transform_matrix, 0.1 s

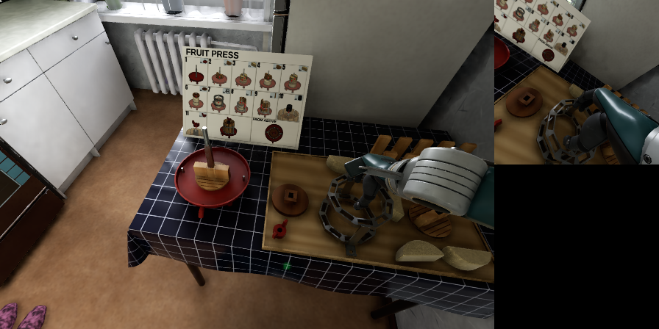R 436 -236 154, 4 8 -100, 99 -15 3, 58, tips 15 10 125, 24 83 125, 6 83 125, -10 40 66, -21 39 60. Base. Camera 130 -2 593, 65 3 -76, 4 -100 0
matrix: 0.142 0.989 0.039 0.436 0.986 -0.145 0.077 -0.236 0.082 0.028 -0.996 0.154; gripper: 0.058; thumb: 0.015 0.010 0.125; index: 0.024 0.083 0.125; middle: 0.006 0.083 0.125; ring: -0.010 0.040 0.066; little: -0.021 0.039 0.060
base: 0.000 0.000 0.000

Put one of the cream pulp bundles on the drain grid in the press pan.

matrix: 0.143 0.989 0.031 0.413 0.988 -0.145 0.061 -0.296 0.065 0.022 -0.998 0.153; ring: -0.010 0.041 0.066; little: -0.021 0.040 0.059
